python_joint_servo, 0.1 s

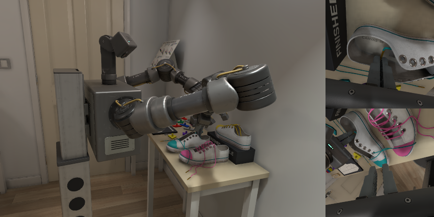R joints 126 51 -110 134 -44 17 34, 419 -159 188, 11 57 -82, -49 -68 -54, 12. L joints 115 -16 -123 74 -69 30 77, 544 -18 75, 7 18 -98, -98 17 -4, 2. Torso joints 609. Base. Camera -154 -898 507, 45 86 -25, 89 -46 4
right.servo_j([2.201, 0.895, -1.924, 2.339, -0.765, 0.293, 0.602])
right.gripper.move(0.012)
left.servo_j([2.008, -0.282, -2.143, 1.287, -1.209, 0.516, 1.340])
left.gripper.move(0.002)
torso.move(0.609)
base.move(0.000, 0.000, 0.000)

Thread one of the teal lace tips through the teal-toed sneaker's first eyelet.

right.servo_j([2.214, 0.923, -1.911, 2.305, -0.788, 0.397, 0.967])
left.servo_j([2.035, -0.093, -2.054, 1.525, -1.085, 0.246, 1.414])
left.gripper.move(0.000)
